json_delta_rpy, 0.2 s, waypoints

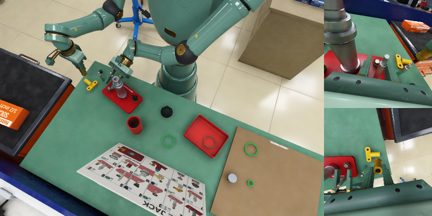R 478 -278 119, 0 0 -100, 14 -99 0, 23. L 447 -139 58, 88 -9 -47, -10 -99 0, 36. Base. Camera 660 321 853, -30 -21 -93, -58 81 1

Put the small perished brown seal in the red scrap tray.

{"right": {"position": {"x": -0.1, "y": 0.3, "z": 0.6}, "grip": 0.01}, "left": {"position": {"x": 2.6, "y": -0.2, "z": -7.5}}, "base": {"forward": 0.3, "left": -0.1, "turn_left": 0.0}}
